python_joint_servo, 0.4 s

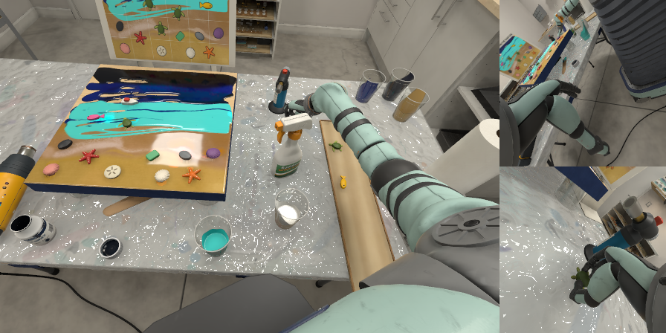R joints 32 39 -3 61 67 -63 -3, 582 -437 12, 0 0 -100, 99 16 0, 9, tips 14 24 90, 15 54 92, 5 36 57. L joints -21 68 22 90 140 -99 -53, 271 518 101, -7 -3 -100, -41 91 0, 81, tips 13 16 100, 18 -95 101, 3 -95 102. Torso joints 255. Base. Head -25 50. Camera 119 -32 610, 49 -27 -83, -42 -91 5
right.servo_j([0.555, 0.687, -0.050, 1.057, 1.174, -1.097, -0.054])
right.gripper.move(0.009)
right.move_thumb(0.014, 0.024, 0.090)
right.move_index(0.015, 0.054, 0.092)
right.move_middle(0.005, 0.036, 0.057)
left.servo_j([-0.372, 1.183, 0.377, 1.579, 2.435, -1.724, -0.918])
left.gripper.move(0.081)
left.move_thumb(0.013, 0.016, 0.100)
left.move_index(0.018, -0.095, 0.101)
left.move_middle(0.003, -0.095, 0.102)
torso.move(0.255)
base.move(0.000, 0.000, 0.000)
head.move(-0.435, 0.874)

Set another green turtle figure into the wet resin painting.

right.servo_j([0.538, 0.731, -0.035, 1.130, 1.245, -1.183, -0.039])
right.gripper.move(0.007)
right.move_thumb(0.014, 0.025, 0.089)
right.move_index(0.015, 0.052, 0.091)
right.move_middle(0.005, 0.036, 0.058)
left.move_thumb(0.013, 0.017, 0.100)
head.move(-0.432, 0.873)
